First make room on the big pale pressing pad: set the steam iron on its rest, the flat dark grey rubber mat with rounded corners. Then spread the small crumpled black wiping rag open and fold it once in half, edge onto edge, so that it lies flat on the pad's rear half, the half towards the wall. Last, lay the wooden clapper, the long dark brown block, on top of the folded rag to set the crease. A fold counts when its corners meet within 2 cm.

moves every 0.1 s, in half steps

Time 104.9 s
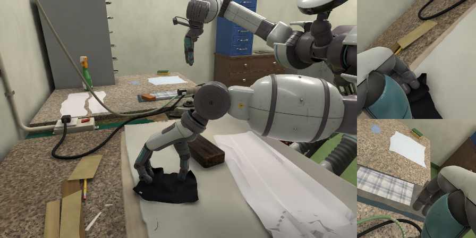C522 R514542550500600500492500600052t522521653i530594654m506594654e561473626 L489596384499600498600501495067t521486653i530399655m506398655e628545362

L504504500t500508500i500493500m500494500
Lt500513500i500491500m500491500
L506502499t500513500
L506502499t500510499
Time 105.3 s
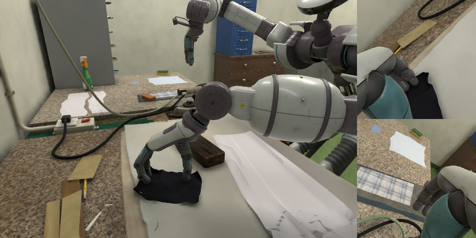C522 R514542550500600500492500600052t522521653i530594654m506594654e561473626 L490596384499600498600501496088t521498654i530389655m506389655e629545362

L506502499m500499500
L505502501
L507502500t501500500
Lt501499500
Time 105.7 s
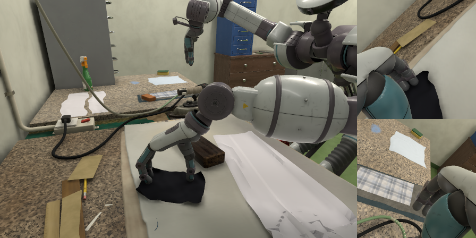C522 R514542550500600500492500600052t522521653i530594654m506594654e561473626 L491596384499600498600501495091t521500653i530389655m506389655e630545361

Lt501496501i500501500m500501500
Lt500491501i500504500m500503500
Lt500487501i500507500m500504500
hold
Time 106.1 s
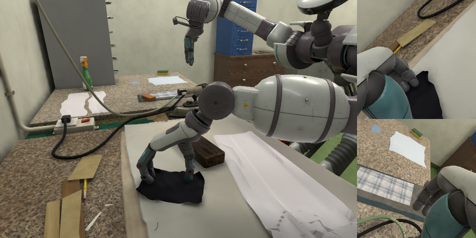C522 R514542550500600500492500600052t522521653i530594654m506594654e561473626 L492596384499600498600501495080t521493654i530394655m506392655e630545361

Lt501490500i500504500m500503500
Lt500504500i500494500m500497500
Lm500496500
Lt500507499
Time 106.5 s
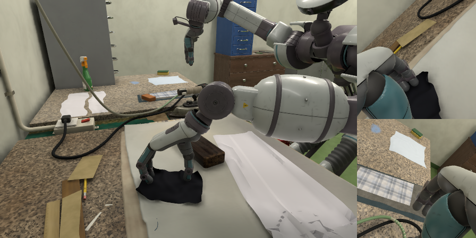C522 R514542550500600500492500600052t522521653i530594654m506594654e561473626 L491596384499600498600501495083t521493654i530390655m506390655e630545361

Lt501506499
Lt501505499
hold
hold
L500482500t500499500m500501500
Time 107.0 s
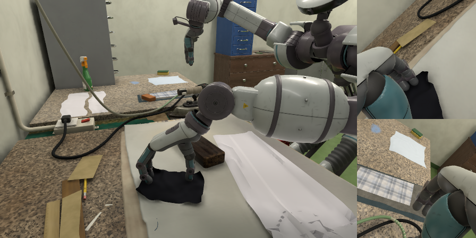C522 R514542550500600500492500600052t522521653i530594654m506594654e561473626 L491596384499600498600501495088t521497653i530389655m506389655e630545361

L501462497t500495501i500501500
L505438490t500491501i500503500m500502500
L510430478500498500500t500498500i500501500m500501500
L519434454500494500500t500501500
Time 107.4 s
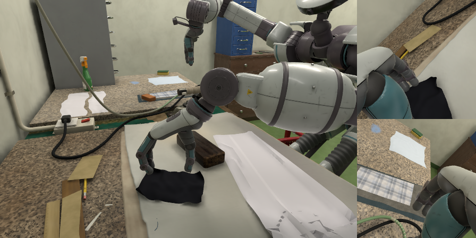C522 R514542550500600500492500600052t522521653i530594654m506594654e561473626 L492585382499600498600501496080t522491653i530391655m506390655e631542360

L528452434502492499500e526474484
L532464425503492498500e532476483
L529466431502494499500
L523476446502494499500
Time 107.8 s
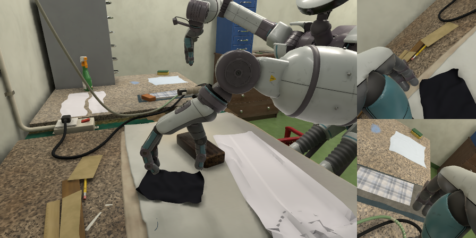C522 R514542550500600500492500600052t522521653i530594654m506594654e561473626 L498576368499600499600501501083t521494653i530391655m506390655e637537357

L515482463
L508490479
hold
hold
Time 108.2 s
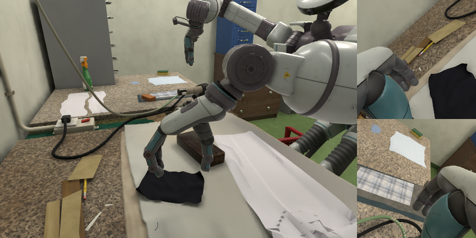C522 R514542550500600500492500600052t522521653i530594654m506594654e561473626 L500574362500600500600500503083t521494653i530391655m506390655e639536356

hold
hold
hold
L497500502
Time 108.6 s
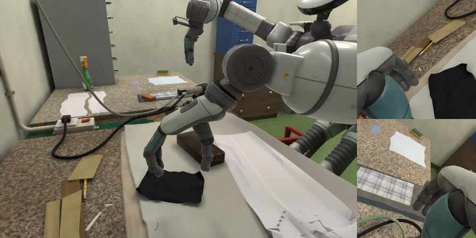C522 R514542550500600500492500600052t522521653i530594654m506594654e561473626 L500574362500600500600500503083t521494653i530391655m506390655e639536356

hold
hold
hold
L495506510500508500500t500497500i500503500m500503500
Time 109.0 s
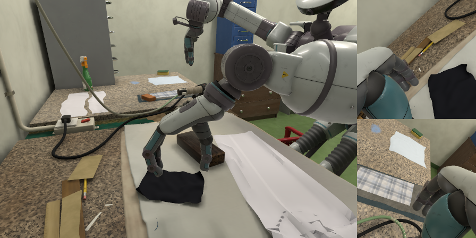C522 R514542550500600500492500600052t522521653i530594654m506594654e561473626 L500574363500600500600500502083t521494653i530391655m506390655e639536356

L488514523498518501500t500494500i500506500m500507500
L481522535498526501500t500490500i500509500m500510500
L477526540498534501500t500489500i500510500m500511500
L474528546498538501500t500489500i500511500m500511500
